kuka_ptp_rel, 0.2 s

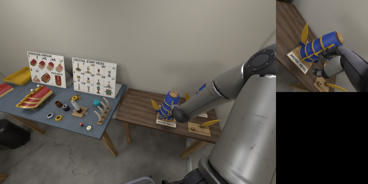R joints 152 28 -15 137 27 36 -35, 395 -307 197, 0 -8 -100, 89 -46 3, 34, tips 13 16 104, 20 63 105, 5 63 105, -8 34 55. Torso joints 831. Base. Head -15 46. Camera 128 -23 745, 67 -18 -72, -26 -97 0

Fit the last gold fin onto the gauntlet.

PTP_REL {A1 6.05, A2 5.85, A3 -10.68, A4 -1.00, A5 -9.60, A6 -3.41, A7 -0.86}
GRIP(34.5)
